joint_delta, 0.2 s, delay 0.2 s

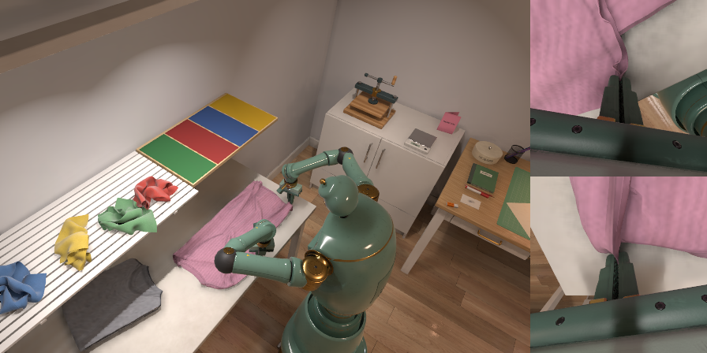R joints 97 51 -95 110 122 -105 -4, 467 -240 811, -13 -1 -99, 99 9 -13, 3. L joints 114 37 -116 131 104 -87 73, 396 149 809, 6 6 -100, -74 -67 -9, 2. Torso joints 213. Base. Camera -101 987 2302, 37 -61 -70, -81 -58 8

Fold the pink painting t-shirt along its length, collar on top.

R512509500514515490509502 L513506505501518495491498
